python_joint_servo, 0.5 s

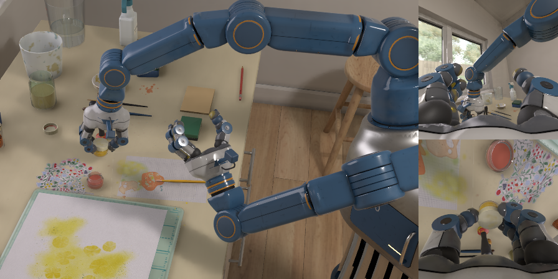R joints 33 67 -10 40 -9 51 -5, 563 -565 65, 14 -11 -98, 87 -46 18, 26, tips 0 -25 116, 14 23 117, -16 26 117. L joints -15 104 21 48 95 87 -68, 471 -311 243, -7 -76 64, -100 3 -6, 75, tips 0 50 116, 15 -48 117, -15 -48 117. Torso joints 179. Camera 1175 610 1142, -49 -61 -63, -80 60 5
right.servo_j([0.580, 1.161, -0.175, 0.705, -0.154, 0.893, -0.082])
right.gripper.move(0.026)
right.move_thumb(0.000, -0.025, 0.116)
right.move_index(0.014, 0.023, 0.117)
right.move_middle(-0.016, 0.026, 0.117)
left.servo_j([-0.263, 1.813, 0.365, 0.837, 1.653, 1.527, -1.184])
left.gripper.move(0.075)
left.move_thumb(0.000, 0.050, 0.116)
left.move_index(0.015, -0.048, 0.117)
left.move_middle(-0.015, -0.048, 0.117)
torso.move(0.179)

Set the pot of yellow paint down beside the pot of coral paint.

right.servo_j([0.596, 1.222, -0.172, 0.640, -0.151, 0.895, -0.087])
right.gripper.move(0.011)
right.move_thumb(0.002, -0.011, 0.109)
right.move_index(0.005, 0.015, 0.112)
right.move_middle(-0.004, 0.010, 0.109)
left.servo_j([-0.264, 1.814, 0.365, 0.835, 1.653, 1.528, -1.183])
left.gripper.move(0.076)
